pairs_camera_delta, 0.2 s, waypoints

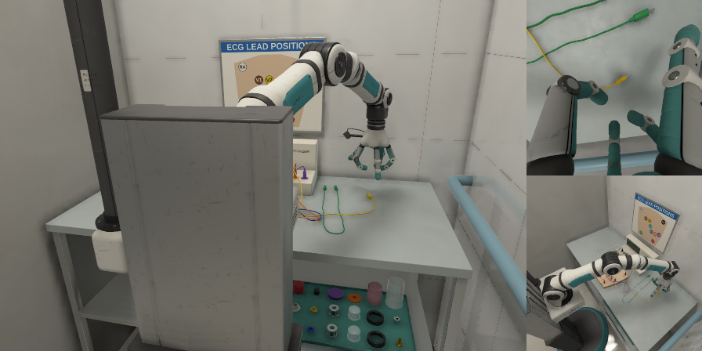R 390 -22 1309, 2 94 35, 98 -9 17, 40, tips 0 -28 133, 110 -35 132, 17 23 133, -16 23 133, -113 -36 129. Base. Camera 570, -3 -94 -35

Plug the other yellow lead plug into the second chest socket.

position x=+6 y=+54 z=+37 rotation rx=+0.3 ry=-0.2 rz=-0.2 grip=+1 thumb thumb_x=+0 thumb_y=-1 thumb_z=+0 index index_x=+3 index_y=-1 index_z=-3 middle middle_x=+0 middle_y=+0 middle_z=+0 ring ring_x=+0 ring_y=+0 ring_z=+0 little little_x=+0 little_y=-1 little_z=+0 | base forward=+0 left=+0 turn_left=+0.0
